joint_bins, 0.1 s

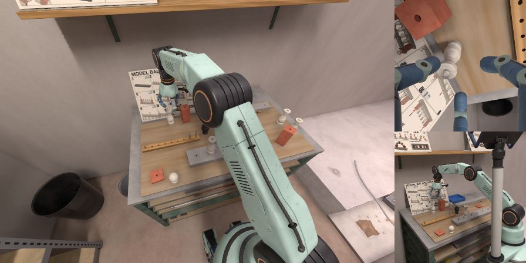R joints -17 43 51 -2 73 -114, 633 186 178, 10 3 -99, -65 76 -4, 54, tips 0 -35 147, 30 18 146, -30 18 146. Torso joints 280. Base. Head -14 50. Camera 47 191 646, 62 -16 -77, -24 -97 0

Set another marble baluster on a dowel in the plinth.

128 138 113 128 132 124 97 128 128 128 128 128 128 128 128 128 128 128 128 128 128 128
